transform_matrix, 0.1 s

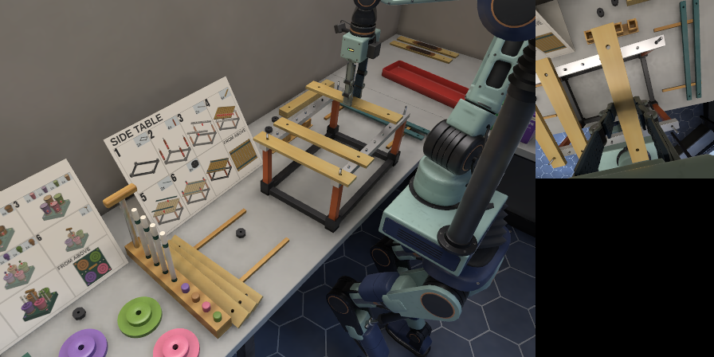R 343 -32 259, 0 -1 -100, 4 -100 1, 40. Base. Camera -172 908 880, 49 -55 -67, -75 -67 0
matrix: 0.999 0.035 -0.002 0.343 0.035 -0.999 -0.008 -0.032 -0.002 0.008 -1.000 0.259; gripper: 0.040
base: 0.000 0.000 0.000

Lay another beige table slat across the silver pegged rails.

matrix: 0.999 0.042 -0.002 0.337 0.042 -0.999 0.002 0.013 -0.002 -0.002 -1.000 0.253; gripper: 0.030
